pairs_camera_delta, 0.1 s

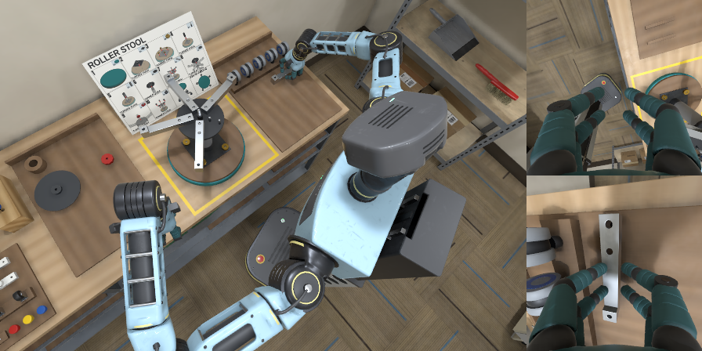R 109 -458 1299, -24 16 96, 59 81 1, 18, tips 18 -17 131, 19 17 131, -19 17 131, -19 -17 131. L -235 119 721, -8 34 93, -38 -88 29, 26, tips 18 21 131, 19 -21 131, -19 -21 131, -19 21 131. Base. Camera 1861, 9 -35 -93

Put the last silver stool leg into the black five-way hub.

R: position x=+0 y=-6 z=-8 rotation rx=-3.6 ry=+2.7 rz=-1.4 grip=+20 thumb thumb_x=+0 thumb_y=-11 thumb_z=+0 index index_x=+0 index_y=+10 index_z=+0 middle middle_x=+0 middle_y=+10 middle_z=+0 ring ring_x=+0 ring_y=-11 ring_z=+0 | L: position x=+0 y=+0 z=+0 grip=+1 index index_x=+0 index_y=+0 index_z=+0 middle middle_x=+0 middle_y=+0 middle_z=-1 ring ring_x=+0 ring_y=+0 ring_z=+0 | base forward=+0 left=+0 turn_left=+0.0
